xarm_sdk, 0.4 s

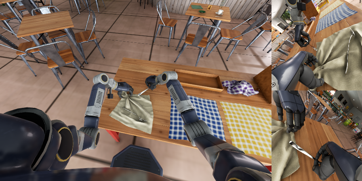R 588 5 36, 0 0 -100, 65 76 0, 0, tips 18 37 107, 19 51 107, 7 45 63, -10 43 56, -22 42 51. L 486 166 31, 3 -5 -100, -48 88 -6, 57, tips 15 -11 124, 21 -83 125, 4 -82 125, -13 -82 122, -28 -83 110. Base. Head 12 54. Camera 106 15 660, 57 12 -81, 20 -98 0
right.set_servo_cartesian([588.4, 4.9, 35.7, 179.8, 0.2, 139.4])
right.set_gripper_position(0)
right.move_thumb(18.0, 37.4, 107.1)
right.move_index(19.4, 50.8, 107.4)
right.move_middle(6.6, 44.6, 63.3)
right.move_ring(-10.2, 43.1, 56.3)
right.move_little(-21.9, 42.1, 51.2)
left.set_servo_cartesian([485.9, 166.1, 31.4, -176.5, 0.0, -151.4])
left.set_gripper_position(501)
left.move_thumb(14.8, -11.1, 124.4)
left.move_index(21.0, -83.4, 125.2)
left.move_middle(3.7, -81.9, 125.1)
left.move_ring(-12.6, -82.1, 121.5)
left.move_little(-28.0, -83.2, 109.5)
base.move(0.0, 0.0, 0.0)
head.move(11.5, 54.4)

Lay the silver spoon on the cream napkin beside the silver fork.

right.set_servo_cartesian([578.9, -11.9, 37.6, 179.8, 0.2, 133.3])
right.move_thumb(19.8, 49.8, 99.5)
right.move_index(21.3, 41.0, 101.5)
right.move_middle(6.5, 44.6, 63.6)
right.move_ring(-10.3, 43.2, 56.1)
right.move_little(-21.4, 41.6, 51.6)
left.set_servo_cartesian([465.5, 195.6, 75.7, -171.4, 0.0, -138.2])
left.set_gripper_position(528)
left.move_thumb(14.9, -9.5, 124.3)
left.move_index(20.9, -84.4, 125.1)
left.move_middle(3.8, -84.3, 125.1)
left.move_ring(-12.6, -84.2, 121.6)
left.move_little(-27.1, -86.4, 109.6)
base.move(0.1, 0.0, 0.0)
head.move(11.4, 54.4)
